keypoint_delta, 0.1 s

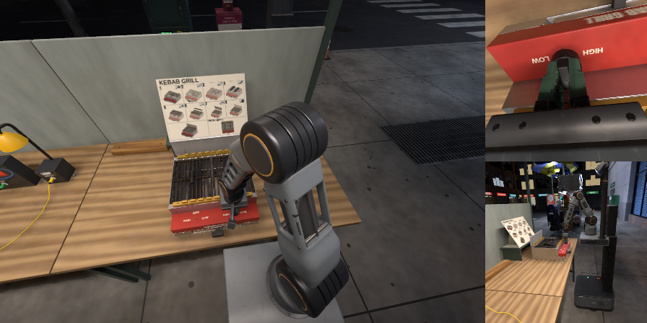R -33 674 320, 0 100 0, -99 0 -15, 11. Base. Head -8 50. Camera 802, 0 77 64, 100 0 0

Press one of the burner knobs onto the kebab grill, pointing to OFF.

R501501499489500499511500502 B500500500
